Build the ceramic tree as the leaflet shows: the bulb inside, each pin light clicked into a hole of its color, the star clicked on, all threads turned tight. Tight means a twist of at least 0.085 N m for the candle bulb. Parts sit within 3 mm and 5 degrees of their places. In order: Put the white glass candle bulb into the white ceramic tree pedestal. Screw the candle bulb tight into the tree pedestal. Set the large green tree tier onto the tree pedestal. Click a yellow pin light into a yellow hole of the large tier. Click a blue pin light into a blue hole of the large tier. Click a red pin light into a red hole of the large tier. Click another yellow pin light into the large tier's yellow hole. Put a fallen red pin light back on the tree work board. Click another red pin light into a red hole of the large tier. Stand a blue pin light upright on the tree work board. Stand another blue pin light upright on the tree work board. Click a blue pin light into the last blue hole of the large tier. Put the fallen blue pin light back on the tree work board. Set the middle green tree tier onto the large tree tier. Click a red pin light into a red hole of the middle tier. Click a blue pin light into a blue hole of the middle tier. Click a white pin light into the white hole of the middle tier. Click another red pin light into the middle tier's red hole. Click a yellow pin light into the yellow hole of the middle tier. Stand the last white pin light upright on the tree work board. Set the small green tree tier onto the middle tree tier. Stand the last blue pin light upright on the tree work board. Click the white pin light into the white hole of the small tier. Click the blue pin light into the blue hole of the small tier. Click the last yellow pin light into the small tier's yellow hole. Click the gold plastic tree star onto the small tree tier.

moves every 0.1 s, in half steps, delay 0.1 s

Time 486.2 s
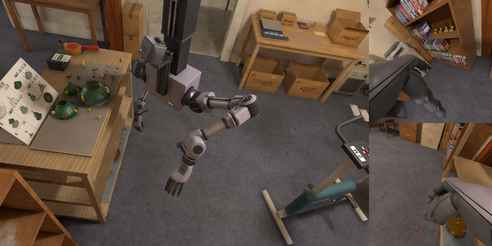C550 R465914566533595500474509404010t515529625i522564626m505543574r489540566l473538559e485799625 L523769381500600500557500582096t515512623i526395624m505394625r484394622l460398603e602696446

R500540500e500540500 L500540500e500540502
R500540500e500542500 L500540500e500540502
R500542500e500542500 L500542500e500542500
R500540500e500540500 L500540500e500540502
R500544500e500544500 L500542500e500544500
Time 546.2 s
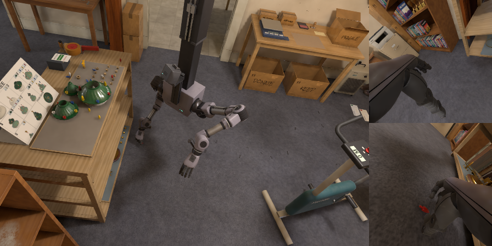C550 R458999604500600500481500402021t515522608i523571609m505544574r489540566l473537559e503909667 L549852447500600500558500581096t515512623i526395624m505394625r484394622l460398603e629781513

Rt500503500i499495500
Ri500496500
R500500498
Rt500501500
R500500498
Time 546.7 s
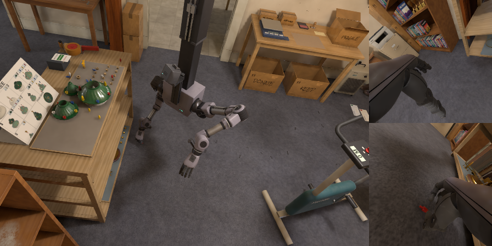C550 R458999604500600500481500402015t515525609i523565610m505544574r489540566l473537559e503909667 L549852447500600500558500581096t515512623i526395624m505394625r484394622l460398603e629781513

Rt500503499i499496498m500500499
Rt500499500i500500499m500500501
Rt500500499i500499500m500500501
Rt500501500i500502501m500500501
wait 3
R500510500500508500500
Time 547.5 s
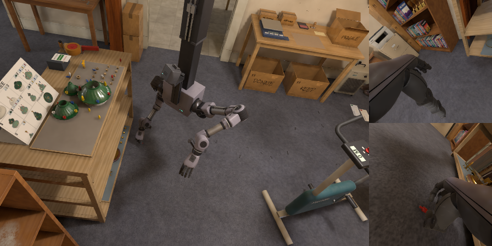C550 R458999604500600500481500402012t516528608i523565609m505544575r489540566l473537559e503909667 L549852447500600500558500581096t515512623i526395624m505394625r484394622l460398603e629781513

R500522500500518500500
R500526500500522500500
R500524500500520500500
R500522500500512500500
R498520501500506500500
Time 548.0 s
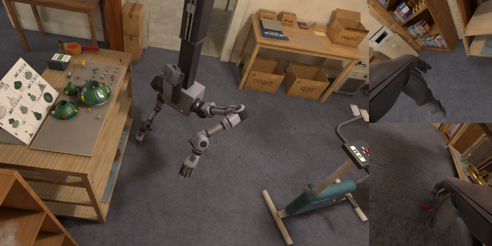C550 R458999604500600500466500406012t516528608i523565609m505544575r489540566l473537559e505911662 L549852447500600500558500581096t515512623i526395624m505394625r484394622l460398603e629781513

R498516501
R500512500
hold
R502502500
R502502500
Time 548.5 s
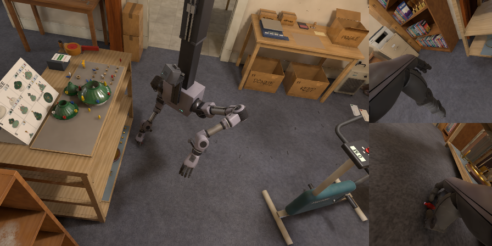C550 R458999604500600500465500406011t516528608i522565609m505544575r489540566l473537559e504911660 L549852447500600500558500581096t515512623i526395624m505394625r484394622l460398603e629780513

Rt500500501
Rt500502501i500499501
Rt500505501i500496501
hold
Ri500495500
Rt500502500i500495500
Ri500495500
Rt500502500i500495500
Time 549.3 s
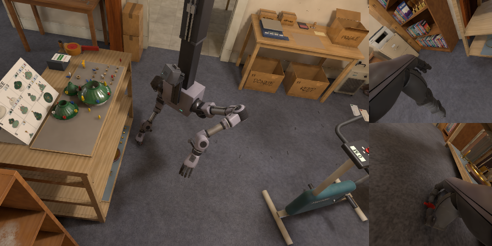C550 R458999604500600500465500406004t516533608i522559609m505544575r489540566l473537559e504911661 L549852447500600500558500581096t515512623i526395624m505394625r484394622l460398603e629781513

Rt500499500i500499500m500500499
R502500500t500502498i500498498m500500497r500500498l500500499
R501496502i500498498r500500497l500500497
R502490500t501505498i500496498m500500497
R500484500t501504499m500500497r500500497
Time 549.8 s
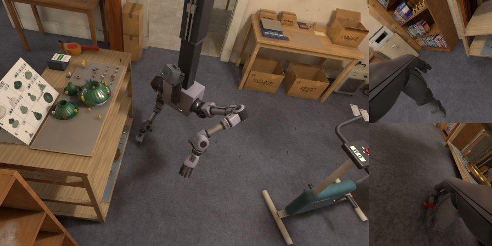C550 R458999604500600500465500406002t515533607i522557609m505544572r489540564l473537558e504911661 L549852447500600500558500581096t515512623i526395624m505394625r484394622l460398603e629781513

R500484498m500500497r500500497l500500498
R500484500m500500497l500500498
R500484500m500500497r500500497l500500498
R498482500m500500497r500501498l500501498
R498482500
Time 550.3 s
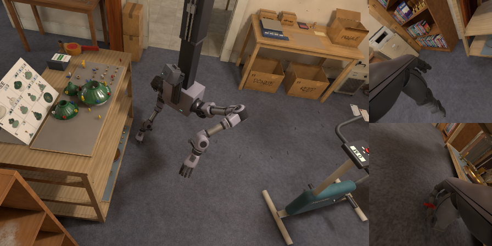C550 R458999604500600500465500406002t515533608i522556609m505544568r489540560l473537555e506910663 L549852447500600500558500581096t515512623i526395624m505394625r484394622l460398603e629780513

R500484500m500501498r500501499
R500490500
Rr500501499l500501499
hold
hold
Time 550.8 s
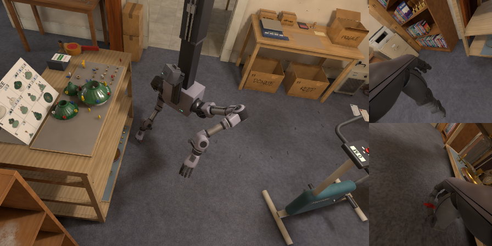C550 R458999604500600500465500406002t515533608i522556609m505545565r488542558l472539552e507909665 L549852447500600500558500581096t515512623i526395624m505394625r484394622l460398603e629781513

L500498500
R500494500e500494500 L500494500e500494500
R500486500e500486500 L500488500e500488498
R500480500e500478500 L500480500e500480498
R500476500e500472500 L500474500e500474498
R500468500e500466500 L500466500e500466500
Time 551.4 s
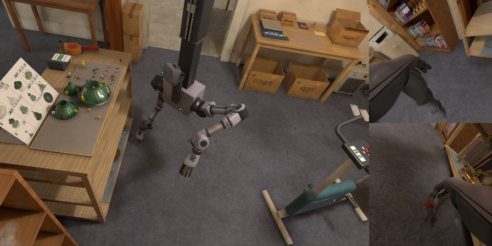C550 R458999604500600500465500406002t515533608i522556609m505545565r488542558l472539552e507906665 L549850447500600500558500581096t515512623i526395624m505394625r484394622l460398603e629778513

R500460500e500460500 L500462500e500460500
R500454500e501456502 L500456500e498456501
R500448500e503454505 L500448500e497448505
R500450500e503454505 L500448500e497448505
R500452500e501454502 L500452500e497452503
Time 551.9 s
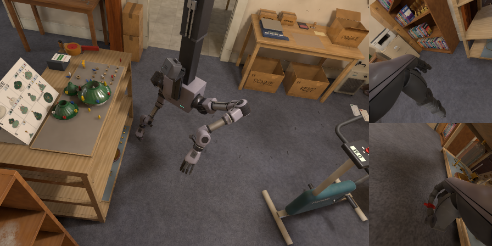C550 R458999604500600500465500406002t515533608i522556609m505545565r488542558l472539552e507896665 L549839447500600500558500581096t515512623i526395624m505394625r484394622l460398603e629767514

R500456500e501456502 L500456500e498454501
R500460500e500458500 L500458500e500458500
R500460500e500458500 L500458500e500460498
R500458500e500458500 L500458500e500458498
R500456500e501456502 L500456500e500456500
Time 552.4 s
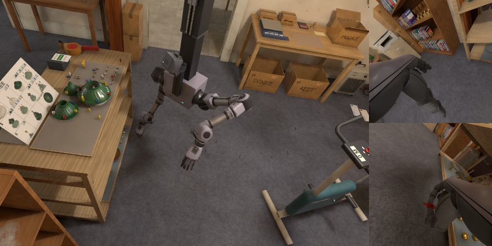C550 R458990604500600500465500406002t515533608i522556609m505545565r488542558l472539552e508885666 L549827447500600500558500581096t515512623i526395624m505394625r484394622l460398603e628755514

R500460500e500458500 L500460500e500460498
R500456500e500456500 L500456500e500456500
R500458500e500456500 L500458500e500458498
R500454500e501454502 L500454500e500456500
R500456500e500456500 L500458500e500458500
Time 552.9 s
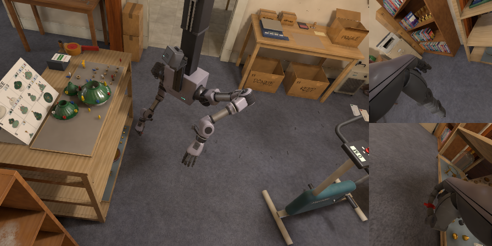C550 R458977604500600500465500406002t515533608i522556609m505545565r488542558l472539552e508871666 L549815447500600500558500581096t515512623i526395624m505394625r484394622l460398603e628742514

R500458500e500458500 L500460500e500458498
R500460500e500458498 L500460500e500460498
R500456500e500456500 L500456500e500456502
R500456500e500456500 L500454500e500454502
R500458500e500456500 L500456500e500456500
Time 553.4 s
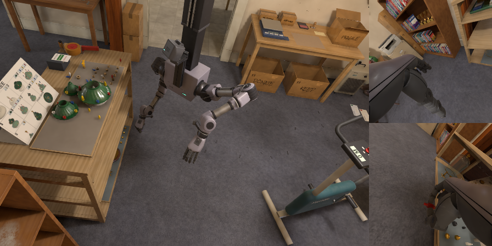C550 R458967604500600500465500406002t515533608i522556609m505545565r488542558l472539552e508862666 L549805447500600500558500581096t515512623i526395624m505394625r484394622l460398603e628733514

R500458500e500456500 L500458500e500458498
R500456500e502456500 L500456500e500456500
R500456500e500456500 L500456500e500456500
R500458500e500456500 L500458500e500458498
R500458500e500456500 L500458500e500458500
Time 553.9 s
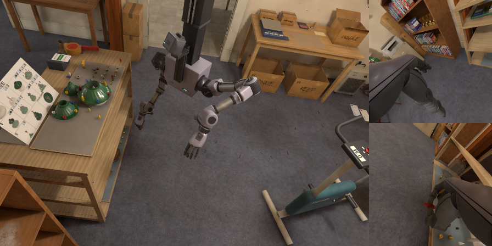C550 R458955604500600500465500406002t515533608i522556609m505545565r488542558l472539552e507849666 L549792447500600500558500581096t515512623i526395624m505394625r484394622l460398603e628719514

R500458500e500458500 L500458500e500458500
R500456500e501456502 L500454500e500456500
R500460500e500458500 L500460500e500460498
R500458500e500458500 L500460500e500458500
R500456500e500456500 L500458500e500458500
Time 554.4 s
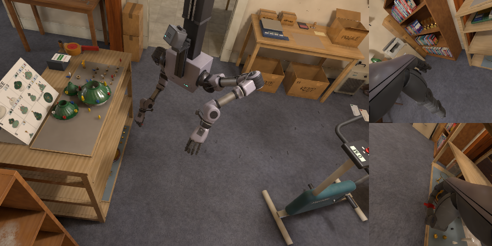C550 R458944604500600500465500406002t515533608i522556609m505545565r488542558l472539552e507838666 L549781447500600500558500581096t515512623i526395624m505394625r484394622l460398603e628708514

R500458500e500456500 L500458500e500458500
R500456500e500456500 L500456500e500456500
R500456500e502456500 L500456500e500456500
R500456500e500456500 L500456500e500456500
R500456500e500456500 L500454500e500456500
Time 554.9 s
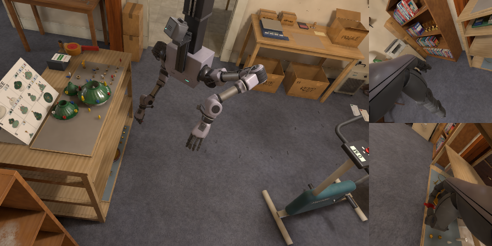C550 R458932604500600500465500406002t515533608i522556609m505545565r488542558l472539552e508826666 L549770447500600500558500581096t515512623i526395624m505394625r484394622l460398603e628697514

R500458500e500456500 L500456500e500456500
R500458500e500456500 L500458500e500458500
R500460500e500458500 L500460500e500460498
R500460500e499458498 L500462500e503462497
R500468500e497460495 L500468500e504468493
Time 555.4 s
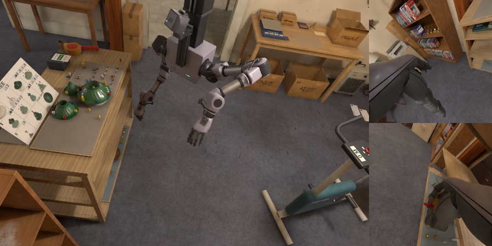C550 R458922604500600500465500406002t515533608i522556609m505545565r488542558l472539552e507817666 L549760447500600500558500581096t515512623i526395624m505394625r484394622l460398603e628688514

R500474500e497468495 L500474500e503474495
R500482500e499478498 L500482500e501480496
R500488500e500488500 L500490500e500490500
L500494500
hold
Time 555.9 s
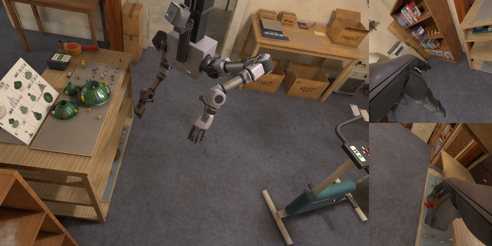C550 R458916604500600500465500406002t515533608i522556609m505545565r488542558l472539552e507810665 L549754447500600500558500581096t515512623i526395624m505394625r484394622l460398603e629682513

hold
hold
hold
R500496500 L500496500
R500488500e500490500 L500490500e500490500
R500482500e500480500 L500482500e500482498
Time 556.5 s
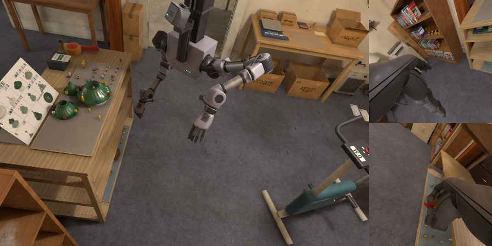C550 R458915604500600500465500406002t515533608i522556609m505545565r488542558l472539552e507809665 L549753447500600500558500581096t515512623i526395624m505394625r484394622l460398603e629681513

R500476500e499474498 L500474500e500474498
R500470500e500470500 L500470500e500470500
R500462500e500462500 L500462500e500462500
R500456500e500458500 L500458500e500456500
R500450500e501454502 L500450500e497450503
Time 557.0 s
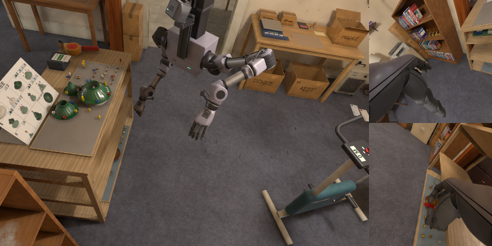C550 R458906604500600500465500406002t515533608i522556609m505545565r488542558l472539552e507801665 L549744447500600500558500581096t515512623i526395624m505394625r484394622l460398603e629672513

R500446500e505452505 L500446500e494446507
R500450500e503454505 L500448500e497448505
R500452500e501454502 L500450500e497452503
R500456500e500456500 L500456500e500456500
R500458500e500458500 L500458500e500458500
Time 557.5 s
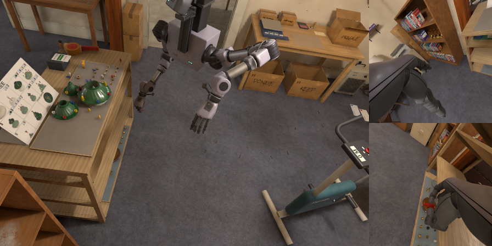C550 R458893604500600500465500406002t515533608i522556609m505545565r488542558l472539552e508789666 L549731447500600500558500581096t515512623i526395624m505394625r484394622l460398603e628659514

R500460500e500458500 L500462500e500460498
R500458500e500458500 L500460500e500460498
R500456500e500456500 L500456500e500456500
R500458500e500456500 L500456500e500456500
R500458500e500458500 L500456500e500456500
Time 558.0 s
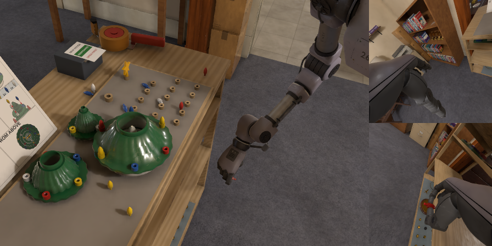C545 R560764444500600500439500420002t515533608i522556609m505545565r488542558l472539552e626661488 L602602267500600500579500561096t515512623i526395624m505394625r484394622l460398603e697531308

R500458500e500458500 L500458500e500458500
R500458500e500456500 L500458500e500458498
R500456500e500456500 L500456500e500456500
R500456500e500456500 L500456500e500456500
R500456500e500456500 L500456500e500458500
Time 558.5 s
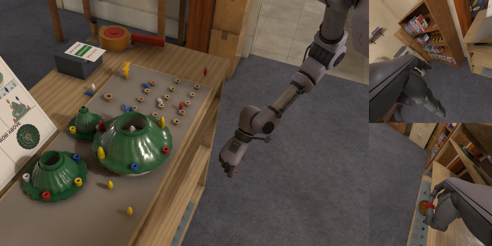C545 R560753444500600500439500420002t515533608i522556609m505545565r488542558l472539552e626650488 L602591267500600500579500561096t515512623i526395624m505394625r484394622l460398603e697520308

R500454500e502456500 L500456500e500456500
R500456500e502456500 L500456500e500456500
R502460500e500458500 L500458500e500458500
R500460500e500458500 L500458500e500458500
R500458500e500458500 L500460500e500460498
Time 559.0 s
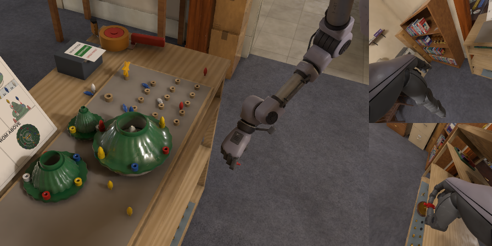C545 R560741444500600500439500420002t515533608i522556609m505545565r488542558l472539552e626636488 L602579267500600500579500561096t515512623i526395624m505394625r484394622l460398603e697507308

R500456500e500456500 L500456500e500456500
R500456500e500456500 L500456500e500456498
R500456500e500456500 L500456500e500456500
R500454500e502456502 L500456500e500456500
R500458500e500458500 L500458500e500458500
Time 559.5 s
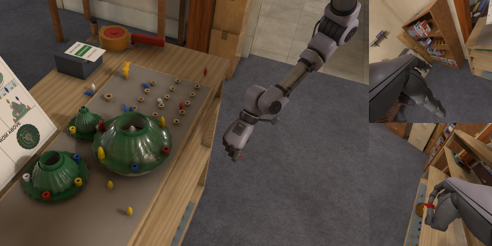C545 R560731444500600500439500420002t515533608i522556609m505545565r488542558l472539552e626627488 L602568267500600500579500561096t515512623i526395624m505394625r484394622l460398603e697498308

R500458500e500458500 L500456500e500456500
R500458500e500458500 L500458500e500458500
R500456500e500456500 L500458500e500458500
R500460500e500458500 L500460500e500460498
R500458500e500456500 L500456500e500456500
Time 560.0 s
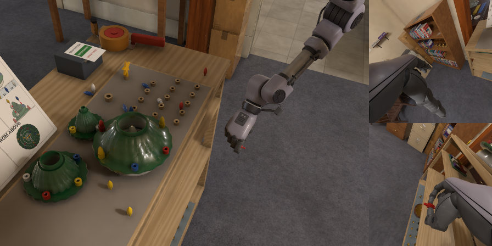C545 R560720444500600500439500420002t515533608i522556609m505545565r488542558l472539552e626616488 L602557267500600500579500561096t515512623i526395624m505394625r484394622l460398603e697487308

R500458500e500458500 L500458500e500458500
R500456500e500456500 L500456500e500458500
R500458500e500458500 L500458500e500458500
R500458500e500456500 L500456500e500456500
R500458500e500456500 L500458500e500458498
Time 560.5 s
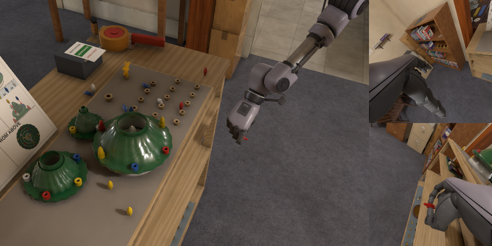C545 R560708444500600500439500420002t515533608i522556609m505545565r488542558l472539552e626602488 L602545267500600500579500561096t515512623i526395624m505394625r484394622l460398603e697473308

R500460500e498458498 L500462500e502462496
R500466500e496460496 L500466500e502466494
R500474500e496468496 L500474500e502472494
R500480500e498476498 L500480500e502480496
R500486500e500486500 L500488500e500488498
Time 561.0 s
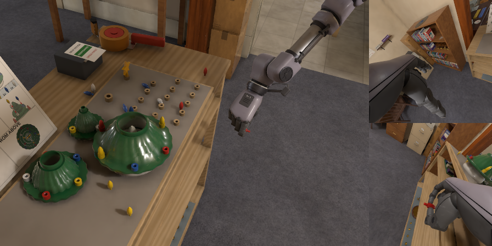C545 R560700444500600500439500420002t515533608i522556609m505545565r488542558l472539552e625593488 L602537267500600500579500561096t515512623i526395624m505394625r484394622l460398603e697465307

L500492500
hold
hold
R500494500
R500488500
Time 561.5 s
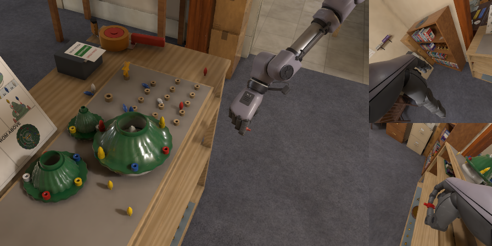C545 R560698444500600500439500420002t515533608i522556609m505545565r488542558l472539552e625593488 L602536267500600500579500561096t515512623i526395624m505394625r484394622l460398603e697464307

R500478500
R500466500
R500452500
R496442500500500502500
R484436501502504506500
